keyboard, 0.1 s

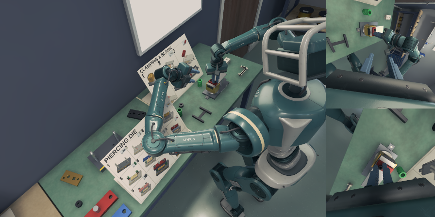R 203 884 902, 1 100 0, -100 1 -9, 12. L 69 707 764, 67 57 47, 47 -82 33, 41. Base. Camera 1814, -9 77 63, 99 12 0

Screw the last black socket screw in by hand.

R> x1
